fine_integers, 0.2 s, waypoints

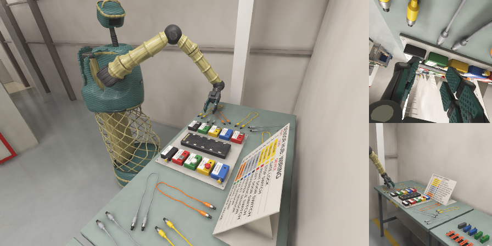R 771 -230 950, -26 -85 -46, 96 -29 -1, 49. Base. Camera 794 -1313 1510, -16 84 -52, 99 16 -5
77051,-22995,94994,18130,13469,-11106,4882,0,0,0

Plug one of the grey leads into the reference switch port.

77278,-23092,93267,18176,13479,-11081,2683,0,0,-1
